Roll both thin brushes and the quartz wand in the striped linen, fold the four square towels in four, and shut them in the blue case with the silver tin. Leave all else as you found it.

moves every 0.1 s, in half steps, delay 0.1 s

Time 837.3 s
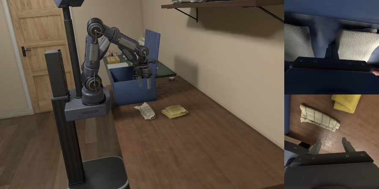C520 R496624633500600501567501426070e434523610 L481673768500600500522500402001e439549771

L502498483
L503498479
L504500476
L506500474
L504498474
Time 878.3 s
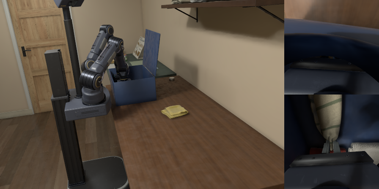C520 R454673746500600501598500522010e450558691 L442673798500600500598500522018e426541774

hold
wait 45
R497498497500500500508 L498498499500500500508
hold
hold
L500498498
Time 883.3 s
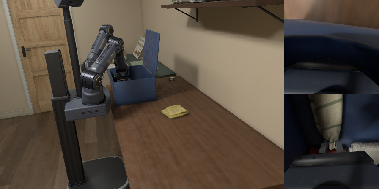C520 R453673746500600501598500522026e450558690 L442673798500600500598500522018e426541774

R500500498
hold
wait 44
R500498498500500500508 L500498498500500498508
hold
L498498499500500500500
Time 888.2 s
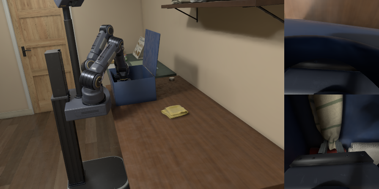C520 R454673746500600500598500522026e450559691 L442673798500600500598500522026e426541774

hold
L500498498
R498498499
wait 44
R500498498500500500508 L500498498500500500508
hold
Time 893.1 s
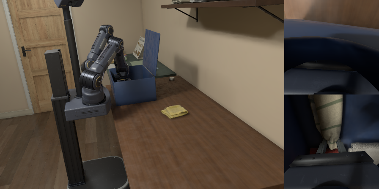C520 R453673746500600500598500522034e450559691 L442673798500600500598500522034e426541774

hold
hold
hold
hold
hold
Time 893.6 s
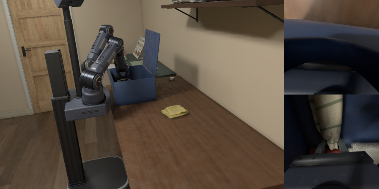C520 R454673746500600500598500522042e450559691 L442673798500600500598500522042e426541774

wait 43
R498500499500500500508 L498498499500500500508
hold
hold
hold
hold
hold
R499498496500500500506 L499498496502500500506
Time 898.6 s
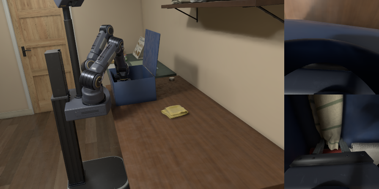C520 R453673746500600500598500522050e450559691 L442673798500600500598500522050e426541774

hold
R500498498
hold
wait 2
R500492498 L500492498
R499484496 L500484498
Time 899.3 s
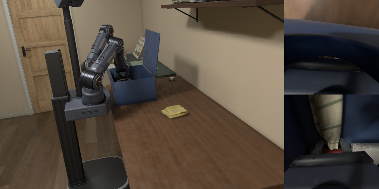C520 R454673746500600500598500522056e451559691 L442673798500600500598500522056e426541774

R497476497 L498476499
R497470497 L498470499
R498462499 L500460498
R500454498 L500454498498500500500
R499452496 L498450499
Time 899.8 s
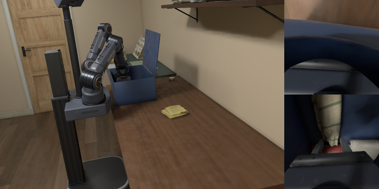C520 R453667746500600500598500522056e450555688 L442667798500600500598500522056e423537770

R499452496 L498452500
R500458498 L500458498
R500466498 L500466498
R498474499 L500474500
R498480499 L498480500
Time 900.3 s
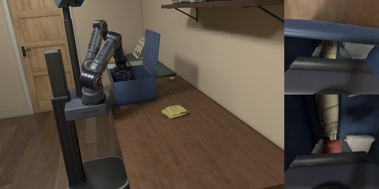C520 R454656746500600500598500522056e449549683 L442656798500600500598500522056e415531765

hold
hold
hold
R499498496
R499496496 L499496496
R501486496502504500500 L499494496
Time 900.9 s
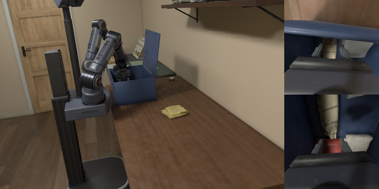C520 R453653746500600500598500522056e449548683 L442654799500600500598500522056e414530764

R502472493502508500503 L500492498
R506454490500512500500 L500488498
R509440487500518500497 L500484498
R513422486500524500500 L500478498
R513410484500526500493 L498476499
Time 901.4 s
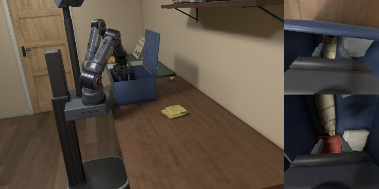C520 R455645744500600501599500513059e448543678 L442651798500600500598500522056e412529763

R516406482500528500500 L500474498
R518410475498530499500 L500476498
R525428461498532500500 L500474498
R532454447500532500500 L499476496
R539476434500534500500 L500474498
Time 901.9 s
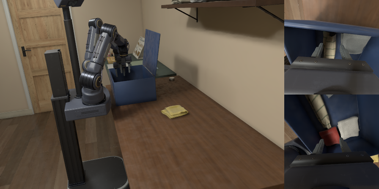C520 R460622738500600500599500486052e444534667 L442645798500600500598500522056e408527761

R541488428500534500500 L500474498
R541496426500534500503 L500476498
R543496425500534500500 L500476498
R544496423498536500500 L500474498
R543496425498534500496 L500474498
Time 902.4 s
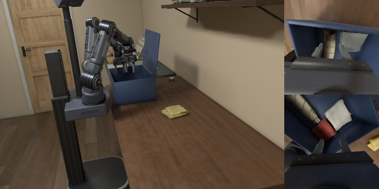C520 R471619720500600500590500456053e444528653 L442639798500600500598500522056e403525759

R541496426500534500500 L500476498
R542496423500534500500 L500476498
R543496425500534498500 L500474498
R547500426498532499500 L500474498
R554506428495532497500 L500476498
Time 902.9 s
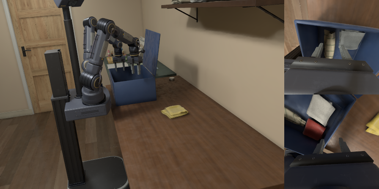C520 R482618701500600500572500430049e444525641 L443633799500600500598500522056e398524758

R564514428493530496500 L500476498
R572524434488528493500 L500476498
R576530441483524492500 L500474498
R579532445483522492500 L500474498
R579532445483522492500 L498476499
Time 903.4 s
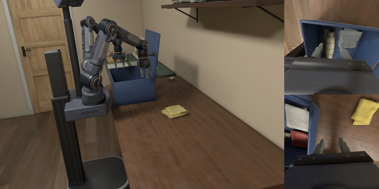C520 R500623683503600491551490415049e448527640 L443627798500600500598500522056e394523757

R577532445483522492500 L498476499
R577534445483522490500 L500476498
R577532445483522490500 L500476498
R577534445483522490500 L500474498
R574544450481518490500 L500474498
